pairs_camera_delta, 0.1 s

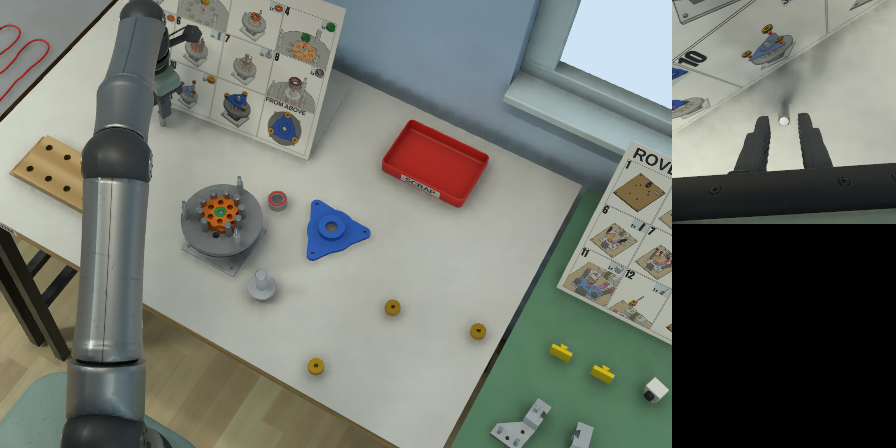R -328 -221 1782, -3 52 86, 64 67 -38, 26. Base. Camera 2303, 3 -52 -86

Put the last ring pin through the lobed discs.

position x=-1 y=+6 z=+10 rotation rx=+0.2 ry=+0.0 rz=+0.0 | base forward=+0 left=+0 turn_left=+0.0
